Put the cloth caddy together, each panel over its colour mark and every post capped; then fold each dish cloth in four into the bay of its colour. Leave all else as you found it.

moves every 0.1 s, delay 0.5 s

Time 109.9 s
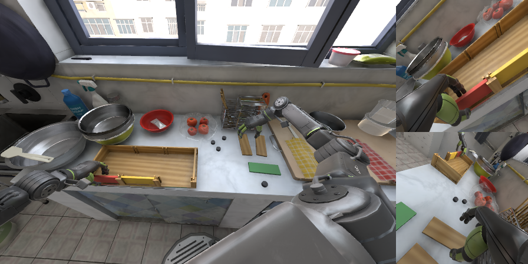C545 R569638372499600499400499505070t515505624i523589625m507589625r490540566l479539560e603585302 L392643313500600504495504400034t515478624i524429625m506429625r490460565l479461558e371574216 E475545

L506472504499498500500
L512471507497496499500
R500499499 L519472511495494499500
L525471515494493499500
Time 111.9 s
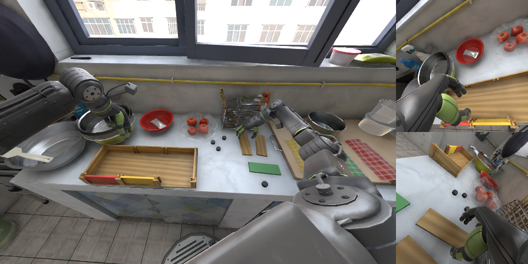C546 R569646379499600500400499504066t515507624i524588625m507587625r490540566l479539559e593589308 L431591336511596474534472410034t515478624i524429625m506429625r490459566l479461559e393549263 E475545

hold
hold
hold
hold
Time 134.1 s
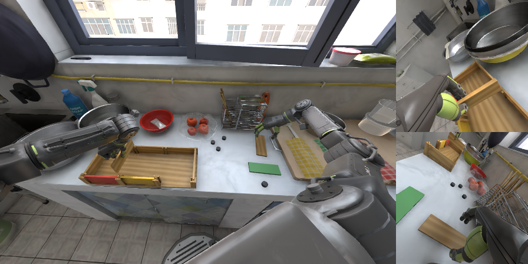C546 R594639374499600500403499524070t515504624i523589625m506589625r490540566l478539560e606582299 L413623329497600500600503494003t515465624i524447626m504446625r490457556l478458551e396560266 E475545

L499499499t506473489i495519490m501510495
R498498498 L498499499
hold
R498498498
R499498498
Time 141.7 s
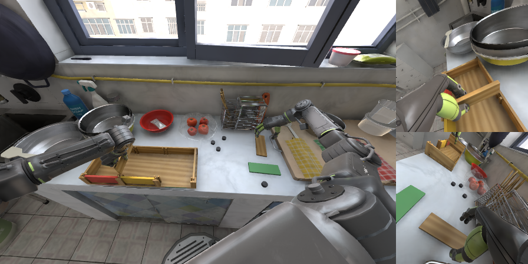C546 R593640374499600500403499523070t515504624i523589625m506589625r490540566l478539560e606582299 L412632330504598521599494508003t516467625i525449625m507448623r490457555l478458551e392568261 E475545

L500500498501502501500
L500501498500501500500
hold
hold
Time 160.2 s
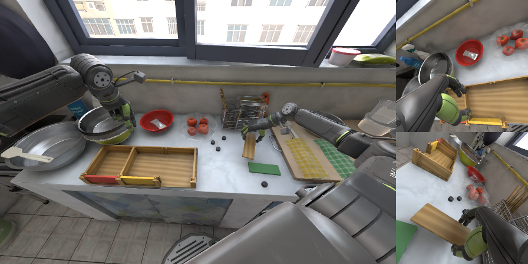C546 R565635363498600501407498537051t516514624i524579626m506580625r490543556l478542551e616572289 L435589338512595471536469412034t515478625i524429626m506429625r490460566l479461559e396543265 E475545

R470493489500506501500
R471493489500506501500t502511499i499495499
R471493489500506501500
R470494489500506501500t499508499i500496500m500494499
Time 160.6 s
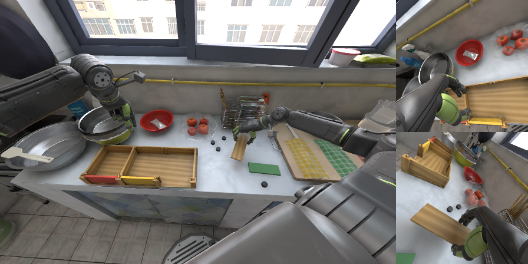C546 R553633360498600501410498544051t516514624i524579626m506580625r490543556l478542551e616567289 L435589338512595471536469412034t515478625i524429626m506429625r490460566l479461559e396543265 E475545

R470495489500506500500t499505499i500495500m500495500
R470495489501506500500t498500501i501497501m500497501r500497510l501497509
R470493489501506501500t499500501i500497500m500497501
R470492489501506501500i500496500m500496500r500498508
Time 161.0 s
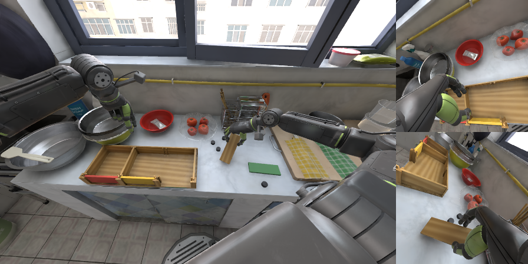C545 R541631355497600502414496551037t517523624i523575625m506575624r490543556l478542551e615570290 L435589338512595471536469412034t515478625i524429626m506429625r490460566l479461559e396543265 E475545

R471492491502506502500t500503500i500495500m500495500
R472491494503506503500m500496500r500500501
R473490494504507504500t500503500i500496500m500496500
R473489494505507504500t499503500i500495500m500496500
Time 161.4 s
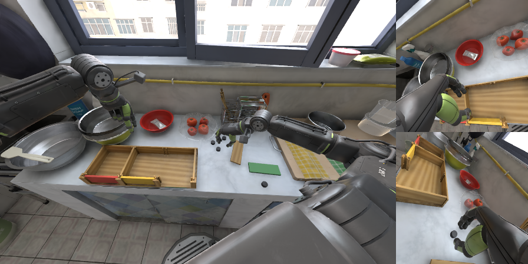C545 R528629351496600503419495559031t515526624i524571625m506571625r490540563l479539557e612580292 L435589338512595471536469412034t515478625i524429626m506429625r490460566l479461559e396543265 E475545

R473489496506507505500i500495500m500496500
R473489498507507506500t500503500i500495500m500496500
R474489499508508507500t500503500i500495500m500496500
R474489499508508507500t500503500i500495500m500496500
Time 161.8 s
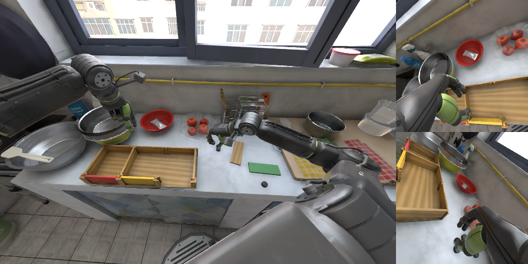C545 R516625349493599507426490566022t516528624i524565625m506565625r490540566l479539560e605590295 L435589338512595471536469412034t515478625i524429626m506429625r490460566l479461559e397543265 E475545

R474489498509507507500t500503500i500495500m500496500
R474489498509507507500t500503500i500495500m500495500
R474490497509506507500t500504500i500495500m500495500
R475491496510506507500t500498500i500496500m500495500
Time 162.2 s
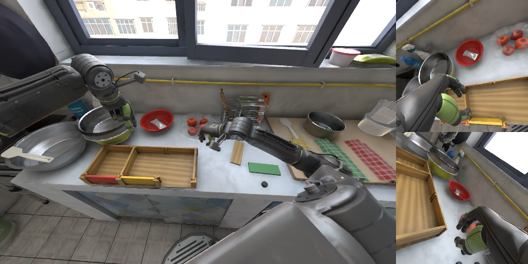C545 R504621349485597518435477572013t515532624i524559625m506560625r490540566l479539560e596601296 L435589338512595471536469412034t515478625i524429626m506429625r490460566l479461559e397543265 E475545

R477492494511505507500t500501500i500498499m500499500
R478492493511504506500t500505499i499497499m500498499r500500499l500501499
R478493492511504506500t500504500i500499500m500498500r500501500l500501500
R478494492511503507500t500504500r500500501
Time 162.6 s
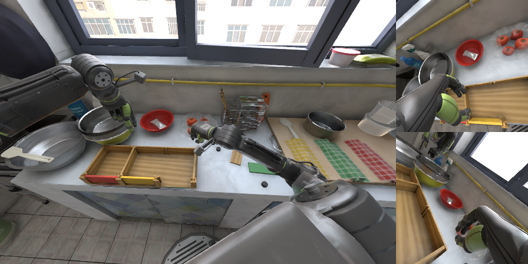C545 R493617349478592532446461575004t515535624i524553626m506555625r490540566l479539560e585612295 L435589338512595471536469412034t515478625i524429626m506429625r490460566l479461559e397543265 E475545

R478495491512503507500t500503501r500500501l500500501
R479496491512503506500t500504500
R478496491512502506500t500501500m500499500
R478496491512502506500t500505498i499497499m500497499r500500499l500500499
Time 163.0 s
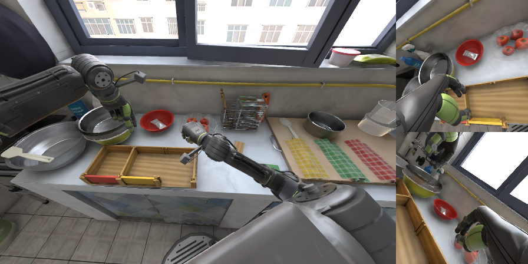C545 R483613347472583547456445571000t515538624i523550625m506551625r490540565l479539559e575621290 L435589338512595471536469412034t515478625i524429626m506429625r490460566l479461559e397543265 E475545

R478496491512503507500t501509497i499495498m500495498r500500497l501500497e479512480
R477496491512503507500t501510497
R477496491512502506500t501509497i499496498m499496498r500500497l501500497
R478496491512502506500r500500497l501500498
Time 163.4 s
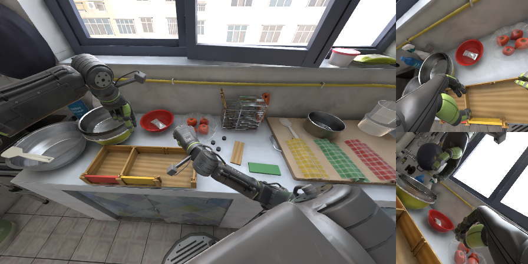C545 R474611344466571562464430561000t515540625i524550626m506551626r490540566l479539560e566628282 L435589338512595471536469412034t515478625i524429626m506429625r490460566l479461559e397543265 E475545

R479495491512502506500r500500497l500500498e483503493
R480494491511501506500r500500497l500500498e487500506
R482493492509501505500r500500497l500500498e491497514
R485495493508501504500l500501498e492496515
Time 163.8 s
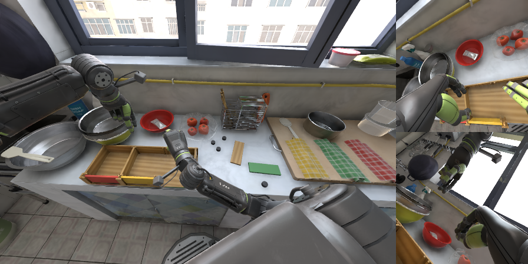C545 R464609341463556574474417549000t515542624i524549625m507550625r490540563l479539557e556633273 L435589338512595471536469412034t515478625i524429626m506429625r490460566l479461559e397543265 E475545

R489496494507501503500r500501497l500501498e493497510
R491497495505500503500l500501498
R493496496503500502500
R496498497502500501500r499501499l500501499
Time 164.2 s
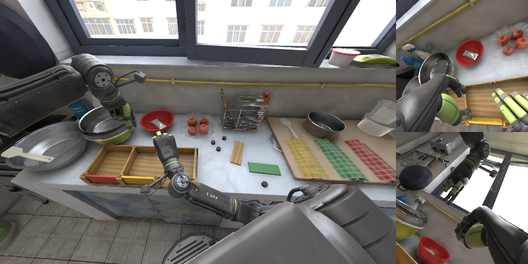C545 R454606338460539583483408535000t515542624i524550625m506550625r490540559l479540554e550633273 L435589338512595471536469412034t515478625i524429626m506429625r490460566l479461559e397543265 E475545

hold
R501499499r500502499
hold
Rr500501499
